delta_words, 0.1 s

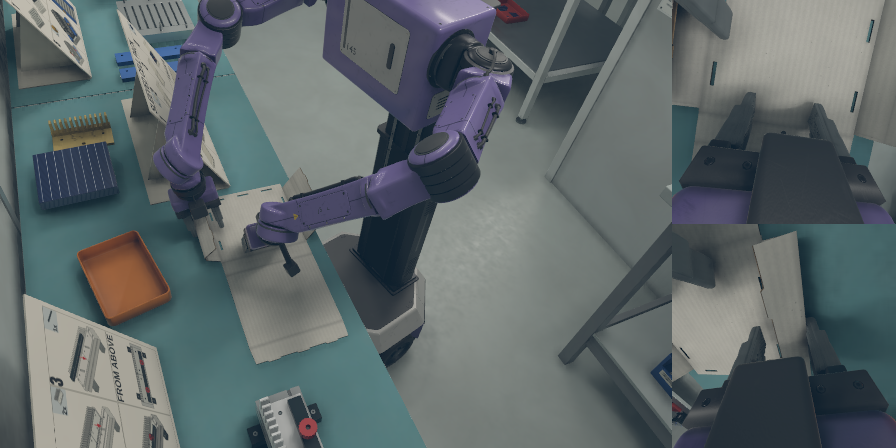R -202 944 800, 17 98 7, -91 18 -37, 51. L -74 951 767, -20 86 46, 92 0 40, 66. Base. Camera 1820, 7 75 66, 100 -10 0

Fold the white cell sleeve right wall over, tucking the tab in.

R right 4 up 6 away 2 tipaway 0 close 1 L left 1 down 8 tipaway 0 open 1 B500500500
